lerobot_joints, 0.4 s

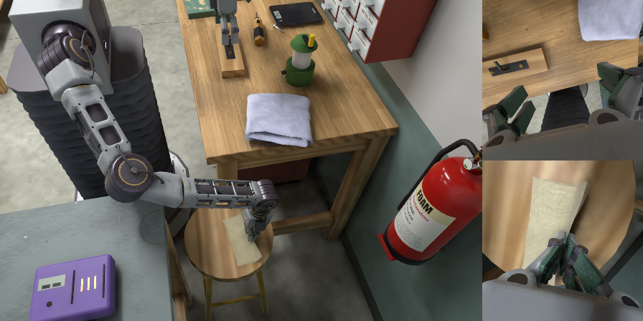R joints 32 61 -54 69 72 -75 -92, 483 -570 659, -17 -2 -99, 98 9 -17, 3. L joints 105 11 -86 87 104 -97 78, 500 -89 1140, 0 0 -100, 0 -100 0, 112. Torso joints 345. Camera 329 -1107 1798, 13 60 -79, 98 -21 1
{"right_j1.pos": 32.3, "right_j2.pos": 61.3, "right_j3.pos": -54.5, "right_j4.pos": 68.8, "right_j5.pos": 71.9, "right_j6.pos": -74.8, "right_j7.pos": -92.2, "right_grip.pos": 2, "left_j1.pos": 105.2, "left_j2.pos": 11.1, "left_j3.pos": -86.0, "left_j4.pos": 87.1, "left_j5.pos": 104.5, "left_j6.pos": -97.5, "left_j7.pos": 77.5, "left_grip.pos": 100, "t1.pos": 345.5}

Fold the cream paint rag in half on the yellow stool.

{"right_j1.pos": 32.4, "right_j2.pos": 61.1, "right_j3.pos": -54.5, "right_j4.pos": 68.7, "right_j5.pos": 71.5, "right_j6.pos": -74.4, "right_j7.pos": -92.0, "right_grip.pos": 18, "left_j1.pos": 105.1, "left_j2.pos": 11.1, "left_j3.pos": -86.0, "left_j4.pos": 87.1, "left_j5.pos": 104.5, "left_j6.pos": -97.5, "left_j7.pos": 77.5, "left_grip.pos": 100, "t1.pos": 345.5}
